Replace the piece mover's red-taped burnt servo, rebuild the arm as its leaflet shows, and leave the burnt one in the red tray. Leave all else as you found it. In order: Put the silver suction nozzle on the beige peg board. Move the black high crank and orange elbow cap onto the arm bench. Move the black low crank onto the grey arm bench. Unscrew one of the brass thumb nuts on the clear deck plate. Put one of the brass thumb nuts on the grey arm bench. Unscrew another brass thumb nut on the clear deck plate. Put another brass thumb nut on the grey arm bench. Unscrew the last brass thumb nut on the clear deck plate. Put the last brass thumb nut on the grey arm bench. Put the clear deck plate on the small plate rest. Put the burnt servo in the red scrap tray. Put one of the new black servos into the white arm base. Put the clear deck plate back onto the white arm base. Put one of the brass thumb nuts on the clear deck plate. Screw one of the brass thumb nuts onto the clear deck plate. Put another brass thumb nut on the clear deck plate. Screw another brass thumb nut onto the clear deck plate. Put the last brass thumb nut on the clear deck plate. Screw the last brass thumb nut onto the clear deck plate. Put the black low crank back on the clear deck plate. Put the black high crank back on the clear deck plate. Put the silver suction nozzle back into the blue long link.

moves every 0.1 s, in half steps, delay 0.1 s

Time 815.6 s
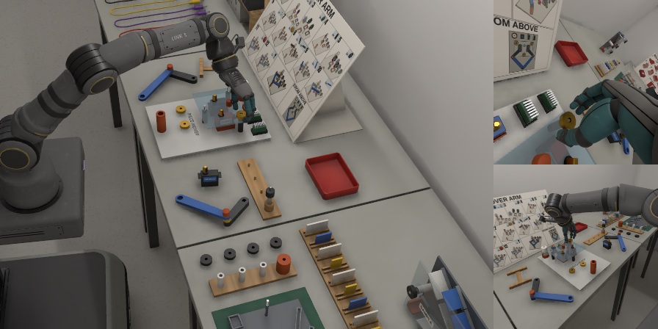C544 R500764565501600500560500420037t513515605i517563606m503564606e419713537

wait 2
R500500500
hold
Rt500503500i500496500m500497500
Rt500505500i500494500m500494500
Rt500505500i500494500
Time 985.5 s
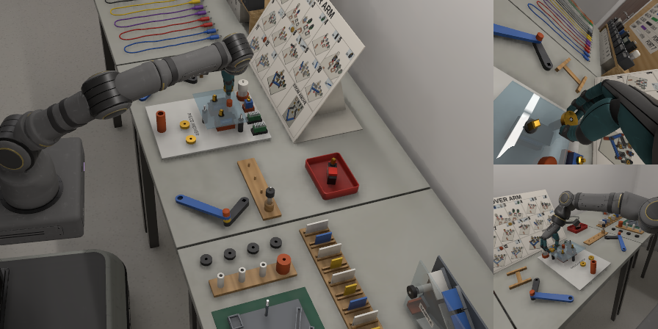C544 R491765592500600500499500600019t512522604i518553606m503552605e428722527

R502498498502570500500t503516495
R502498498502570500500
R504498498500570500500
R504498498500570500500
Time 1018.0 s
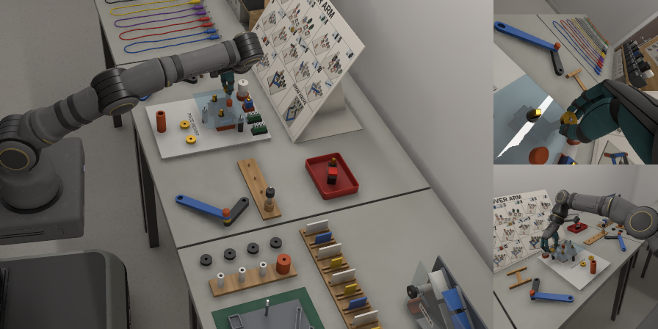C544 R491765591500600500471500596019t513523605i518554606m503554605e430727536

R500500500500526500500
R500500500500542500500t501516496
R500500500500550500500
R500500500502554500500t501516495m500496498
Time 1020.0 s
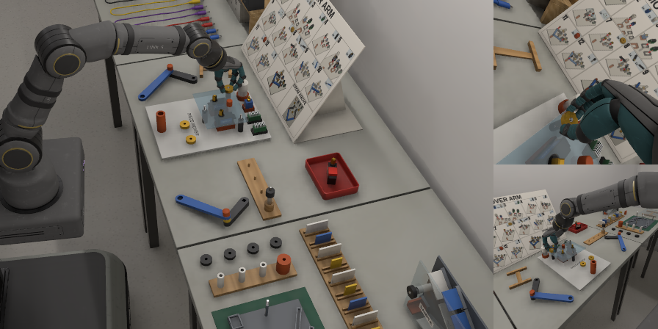C544 R491765592500600500583500556018t512523605i519553606m503554605e405702537

R502500500500554500500
R502500498500554500500
R502500498500554500500
R502500498500554500500
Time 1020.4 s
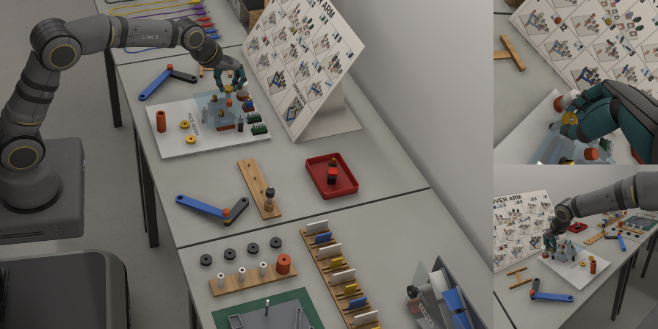C544 R491765592500600500595500531018t512523605i519553606m503554605e401701541

R502500498500554500500
R502500498500554498500
R502500498500554498500
R502500498500554500500t504517495i498487496m501495499
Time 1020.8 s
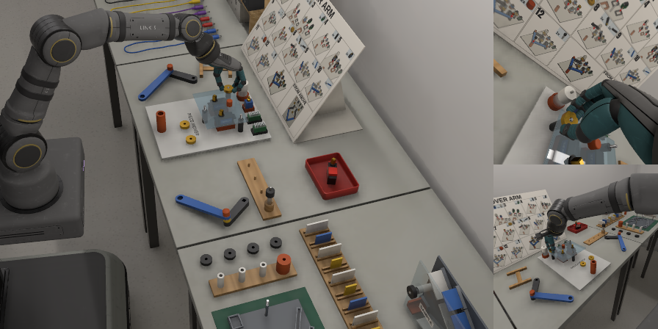C544 R491765592500600500600500503018t512523605i519553606m503554605e400702546

R502500498500554500500
R504500498500554500500
R502500498500554500500
R502500498500552500500
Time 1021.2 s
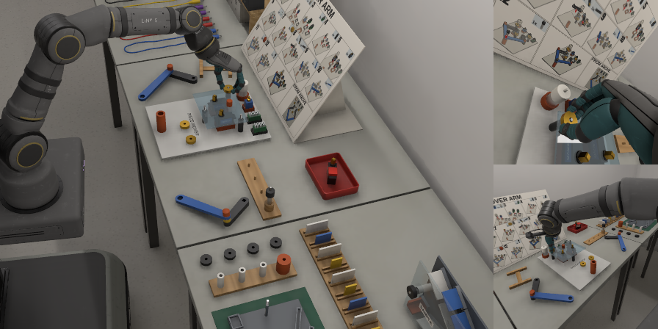C544 R491765592500600500597500475018t514523605i518553606m503553605e401704551

R502500498500552500500
R502500498500552500500
R502500498500554500500
R502500498500554500500
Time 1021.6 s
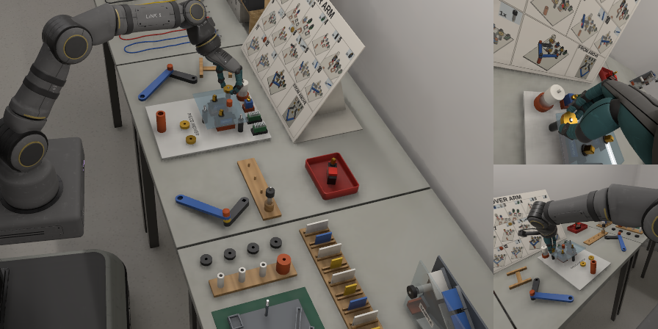C544 R491765592500600501584500446018t514523605i518553606m503553605e404710558

R502500498500554500500
R502502498500544500500
hold
hold
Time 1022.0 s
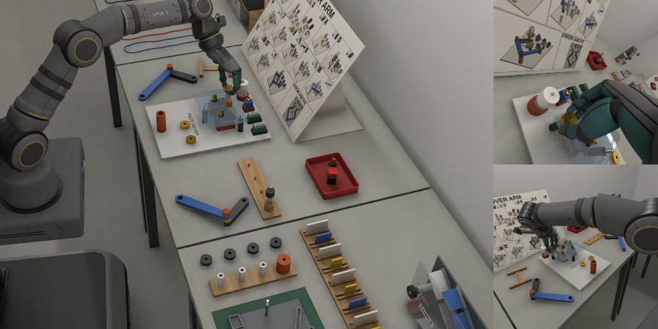C544 R491765591500600500569500428018t514523605i518553606m503553605e407714562

hold
Rt502518494i499488495m501496498
R502500498
Rt501516495i499489496
Rt501508499i500495499m500498500
Rt501500500i500500501m499500500
Rt501499500i500501500m500501500
Rt500499500i500502500m500502500
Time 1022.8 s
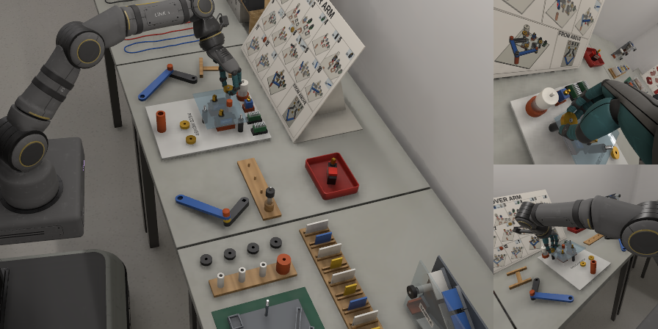C544 R491765591500600500567500426020t513521605i518554606m503554605e408716563

Rt500499500i500503500m500503500
Rt500497500i500504500m500504500
Rt500492499i500510499m500508500
Rt500493499i500508499
Rt500497500
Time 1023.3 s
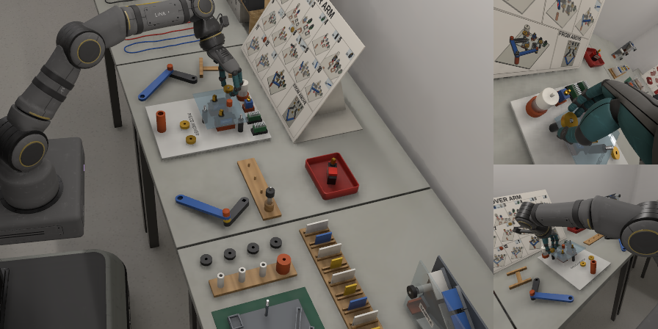C544 R492766591500600500567500426032t513516605i518560606m503560605e408716563

hold
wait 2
R498494498
R496486498
R496480498500488500500
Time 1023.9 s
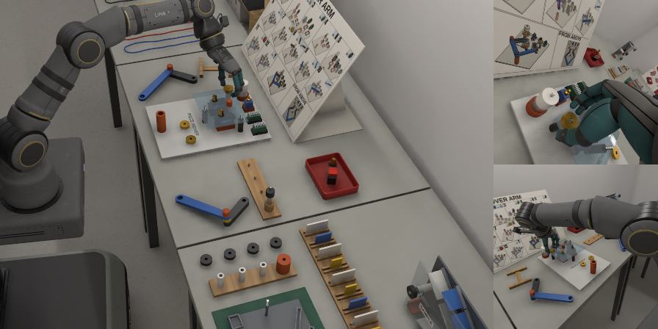C544 R492765591500600500567500426037t513514605i518564605m503563605e408716562

R498478498500472500500
R500482498500448500500
R500488498500426500500
R500494498500410500500
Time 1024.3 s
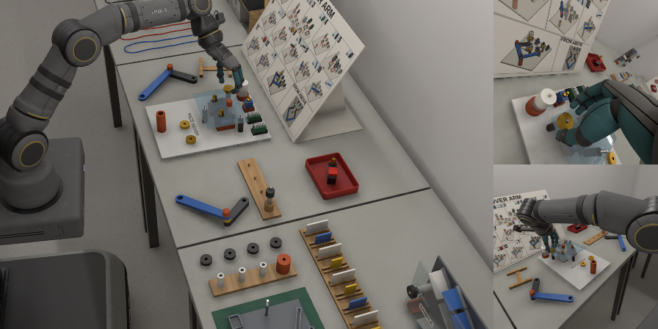C544 R491763591500600500575500434037t513514605i518564605m503563605e406713560

R500496500500402500500
R500498500500400500500
R500498500500400500500
R500498498502400500500
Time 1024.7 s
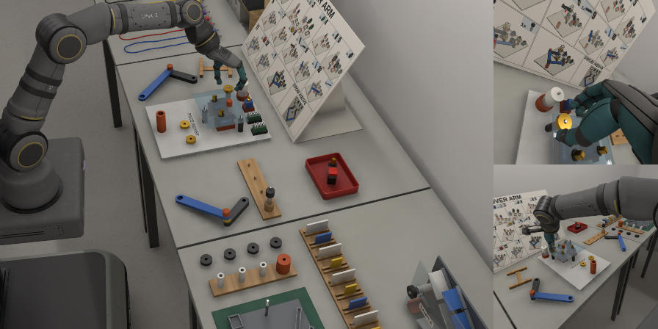C544 R491762592500600500598500483037t513514605i518564605m503563605e400703549

R498498498502400500500
R500498498502400498500
R500496498502398498500
R502496498502398498500
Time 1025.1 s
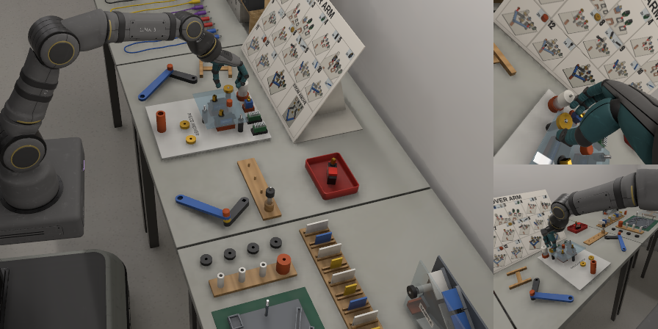C544 R491762592499600500596501529037t513514605i518564605m503563605e400701542

R502496498502398500500
R502498500502398500500
R502498500502398500500
R502498500502398500500
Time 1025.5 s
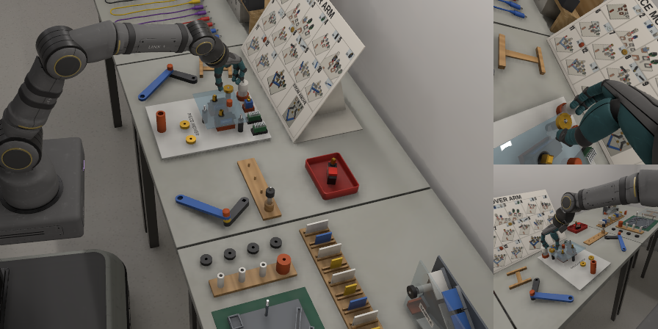C544 R491762591500600499568501573037t513514605i518564605m503563605e406703535

R500498500502398502500
R500498498502398502500
R500498498502398502500
R500500496502408500500
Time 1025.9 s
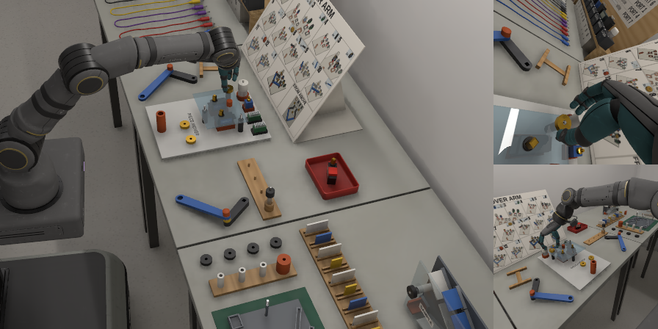C544 R491762592500600499521501598037t513514605i518564605m503563605e418711532

R500502496502422500500
R500508496500446500500
R498514498
R496520498
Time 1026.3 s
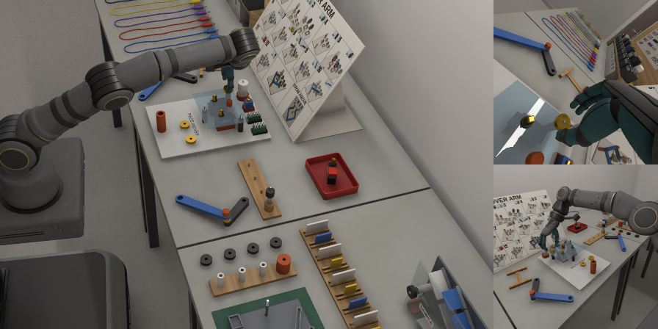C544 R491762591501600500474500597037t513514605i518564605m503563605e429726537

R498520498
R498516498
hold
hold
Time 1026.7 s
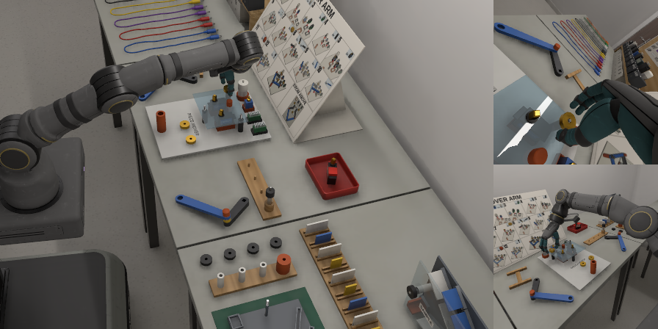C544 R490765591500600500471500596037t513514605i518564605m503563605e429726536

R500500498
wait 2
Rt499506500i500496500m500496500
Rt499507500i500495500m500495500
Rt500507499m500495500
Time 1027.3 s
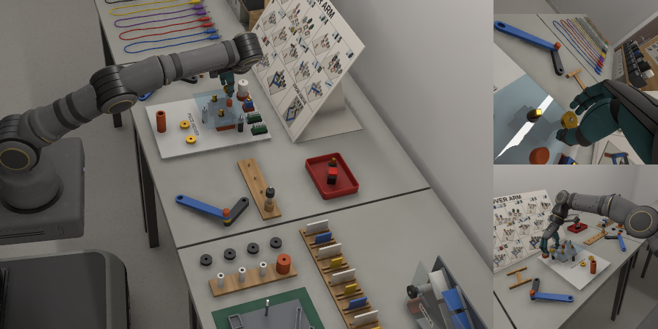C544 R490765591500600500471500596033t513517605i518562605m503562605e429726536

Rt500507499i500495500m500495500
Ri500496500m500495500
Rt500499500i500496500m500495500
Rt500499500i500495500m500495500
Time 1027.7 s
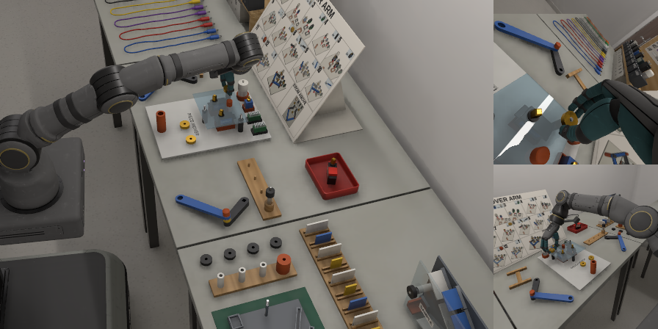C544 R491765591500600500471500596022t513522605i518557605m504556605e429726536

Rm500499500
Ri500495500
Rt500505499i500498499m500498499
Rt501511497i499495498m500495498
hold
Rt501512497i499494498
Ri500493498
hold
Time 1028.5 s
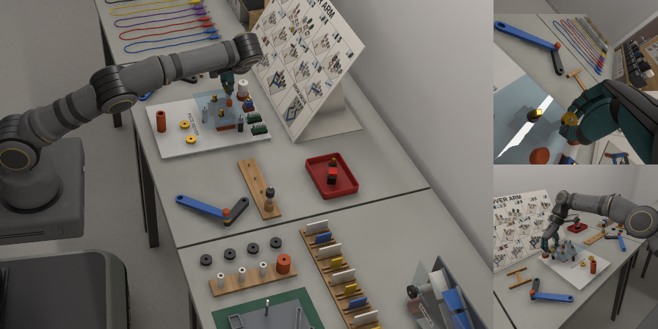C544 R490766591500600500471500596019t513522604i518553605m503554605e429726536

R500498500500504500500
R502498500500518500500
R502498500500534500500
R502498500500546500500
R500498500500552500500
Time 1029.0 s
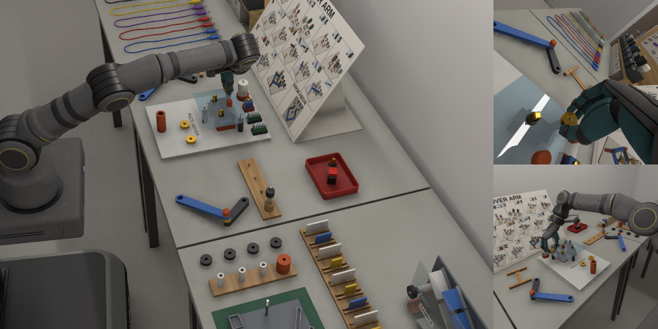C544 R491766591500600500481500598019t513522604i518553605m503554605e428724535

R502498500500554500500
R502498500502554500500
R502498500502554500500
R502498500502554500500
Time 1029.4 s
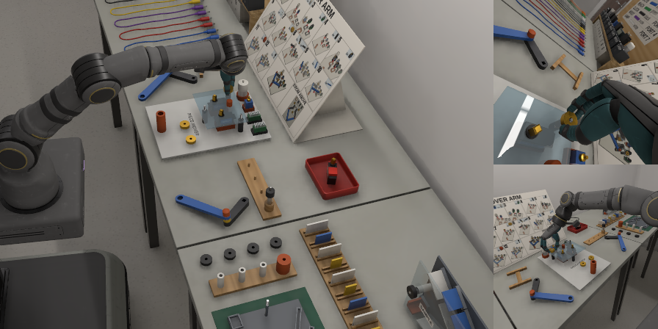C544 R491766592500600500512500599019t513522604i518553605m503553605e420713531

R502498500500554500500t500512497
R502498500500554500500t500513497i499493498m500495498
R502498500500552500500t500515496i499492497m500494498
R502498500500552500500
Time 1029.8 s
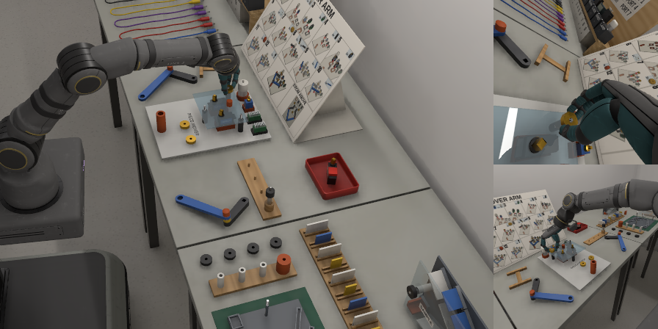C544 R491766592500600500540500592019t513522604i518553605m503553605e414708532

R502498498500552500500t500512497i499495498m501496498
R502498498500554500500t501514496i499494498
R502498498500554500500t501512497i499495499m501496499
R502498498500554498500
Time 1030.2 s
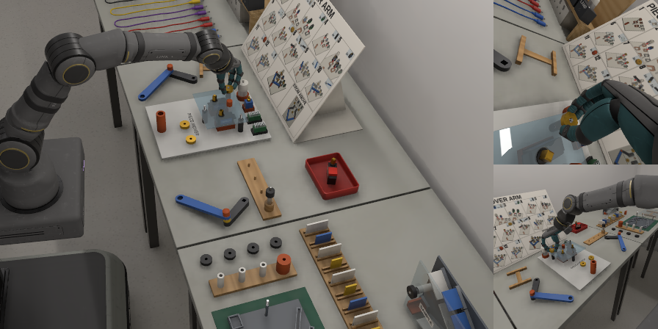C544 R491766592499600500561500579019t512522604i518553605m504553605e410705533

R502498498500554498500
R502498498500554498500t501511497
R502498498500554500500
R502498498500554500500
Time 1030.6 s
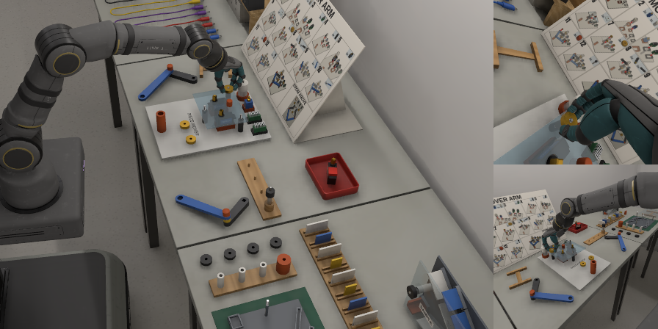C544 R491765592500600500581500559019t513522604i518553605m504554606e405702537

R502498498500554500500
R502498498500554500500
R502498498500554500500
R502498498500554500500
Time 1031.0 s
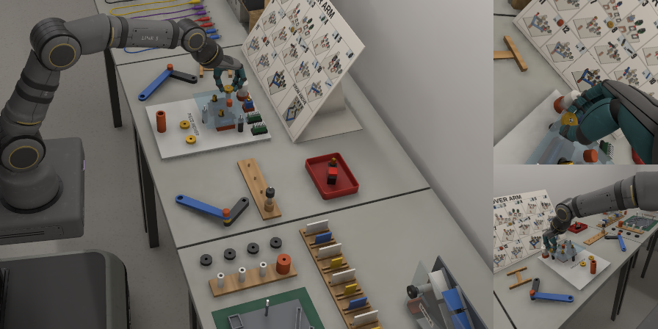C544 R491765592500600500594500534019t513522604i518553605m504554606e401701542

R500498498500554500500
R500498498500554500500
R500500498500554500500
R500500498500554500500
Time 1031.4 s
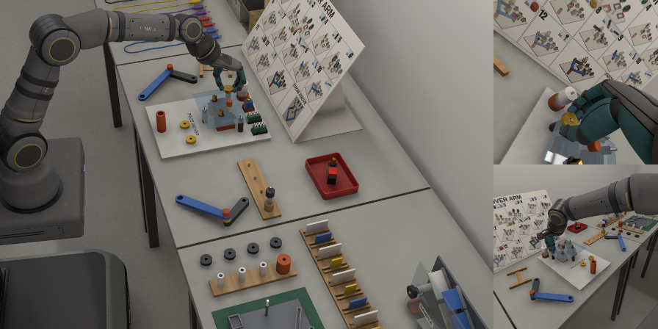C544 R491765592500600500600500507019t513522604i518553605m504554606e400702546

R500500498500554500500t500511498i500494498m500495498
R500498498500554500500
R500498498500554500500
R500498498500552500500
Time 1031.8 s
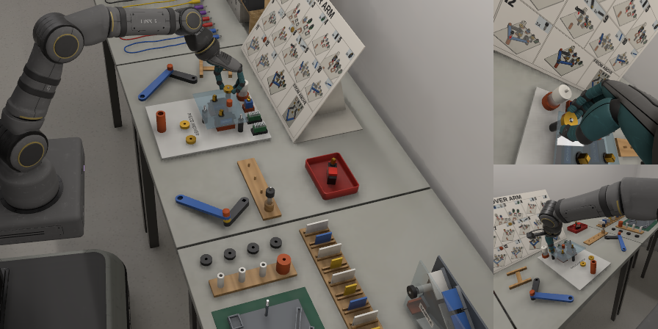C544 R491765592500600501598500478019t512522604i518553605m504554606e400704552

R500500498500552500500
R500500496500554500500
R500500498500554500500
R500500498500554500500
